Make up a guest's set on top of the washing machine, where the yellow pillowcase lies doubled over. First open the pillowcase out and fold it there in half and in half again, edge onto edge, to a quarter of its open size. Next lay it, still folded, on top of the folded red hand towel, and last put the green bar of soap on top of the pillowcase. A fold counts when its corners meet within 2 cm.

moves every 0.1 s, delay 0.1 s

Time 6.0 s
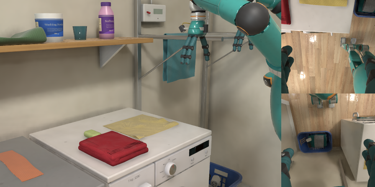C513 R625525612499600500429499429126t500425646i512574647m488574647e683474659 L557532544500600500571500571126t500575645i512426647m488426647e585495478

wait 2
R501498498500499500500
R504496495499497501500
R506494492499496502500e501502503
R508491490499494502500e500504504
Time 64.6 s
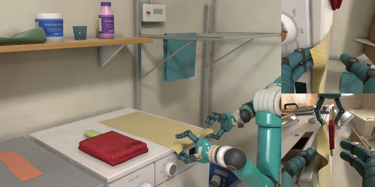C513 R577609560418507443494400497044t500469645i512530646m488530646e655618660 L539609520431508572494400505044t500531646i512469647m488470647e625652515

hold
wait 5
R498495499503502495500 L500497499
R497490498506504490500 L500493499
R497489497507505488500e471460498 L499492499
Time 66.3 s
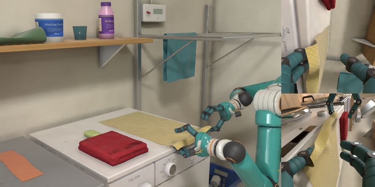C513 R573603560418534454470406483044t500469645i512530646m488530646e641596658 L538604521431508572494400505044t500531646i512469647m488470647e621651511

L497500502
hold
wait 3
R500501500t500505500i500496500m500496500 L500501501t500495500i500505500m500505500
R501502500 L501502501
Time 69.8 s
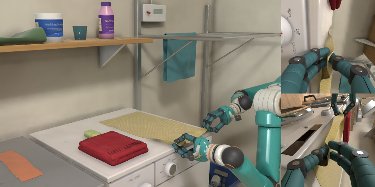C513 R574608561418534454470406483000t500493647i512508648m488508648e643600659 L538609521431508572494400505000t500506647i512495647m488495648e624652514

R500497500497501499500m500486494 L500497500499500499500
R501488500492502498500 L499490500e492497493
R502481499488503498500 L498483500498501498500e487495488
R502479498486503497500 L498480500498501498500e485493484
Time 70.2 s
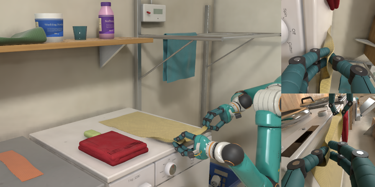C513 R574603561418531453468406494000t500493647i512508648m488507648e644602658 L537605521431510572493401507000t500506647i512495647m488495648e621651511

R501479498485503497500 L498480499498501498500e486493482
R501478499485503497500 L498481499498501498500e486492481
R501478499486503498500 L498481500497501498500e485491481
R502479498486503498500 L499480500498501498500
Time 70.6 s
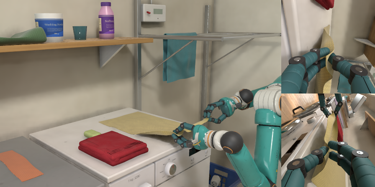C513 R575594560417525450463408516000t500493646i512508648m488507648e644606656 L537597521433515573490401511000t500506647i512495647m488495648e615647503

R502482498488502498500e500506494 L499483500499501499500
R501490500493501499500 L499491499
R500497500 L499498500500500500500
L500500500
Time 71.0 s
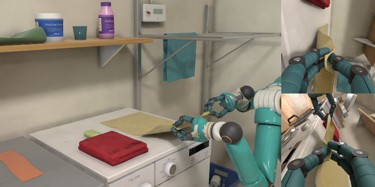C513 R575589560416521449462412527000t500494646i512507648m488507648e645608654 L536592521434517573489401512000t500506647i512495647m488495648e612645499

hold
hold
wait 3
R502488498495500498500 L500487498497501497500
R504476496491500497500 L501474496494501495500
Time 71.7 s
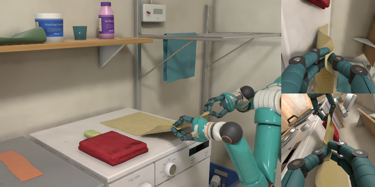C513 R575587560417520449461413530000t500494646i512507648m488507648e644608654 L537590521435519573487402514000t500506647i512495647m488495648e610643496

R505470495489500496500 L502470495492501494500
R504470497488501496500e493495491 L502470495493502494500e477466466
R504471497488501496500 L501469496493502494500
R503472497489500496500 L501470496493501495500e486458465
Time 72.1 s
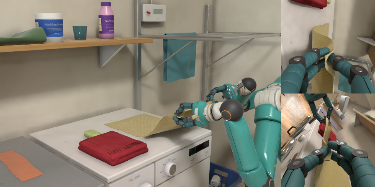C513 R577575558417516446456422544000t500494646i512507648m488507648e641606650 L537578519439533572479406525000t500506647i512495647m488495648e601628480

R503471497489500497500 L501470496493501495500e493454464
R503470498488500497500 L501469496493502494500e489454471
R503470498488500496500 L501470497493502494500e489453476
R501471499488500496500 L501470497493501495500e496451476
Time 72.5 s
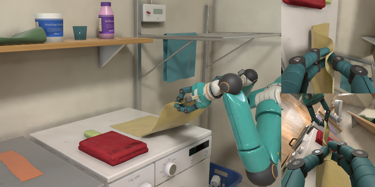C513 R578562557418512444451434557000t500494646i512507648m488507648e638604645 L538565518444546569471411535000t500506647i512495647m488495648e597608466

R502471498488500496500 L502470497493501495500e494451482
R502471499488500496500 L502470498493502495500e493452487
R501471500488499496500 L501470498493502495500e501449486
R501473500489499496500 L501472498494501495500e505450488
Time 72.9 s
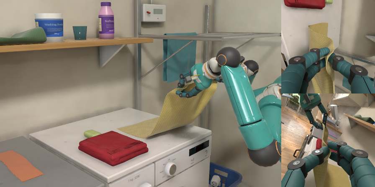C513 R579549556419507441447448567000t500494646i512507648m488507648e635601639 L539553517450558565465418546000t500506647i512495647m488495648e596586459

R501483500493500498500 L501482499496500497500e503470494
Le500489499
L499500500
R501500500500500500500
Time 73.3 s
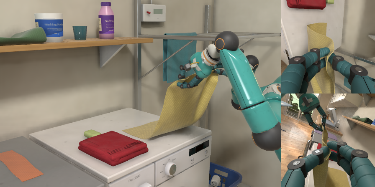C513 R579545556419505441446454570000t500494646i512507648m488507648e635599637 L539548517452562563462421549000t500506647i512495647m488495648e596578458

hold
hold
R500500500
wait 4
R494508506495501495500 L492508507497500498500
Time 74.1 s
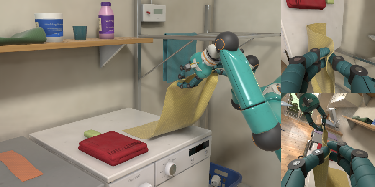C513 R579545556419505441446454570000t500494646i512507648m488507648e634599637 L539548517452561563463421548000t500506647i512495647m488495648e597578458

R488517512489503491500 L484517515493499495500
R485520515487504489500 L480520519492498494500
R485518515487504489500 L480518520492498494500
R484517516487505489500 L481516519492499494500
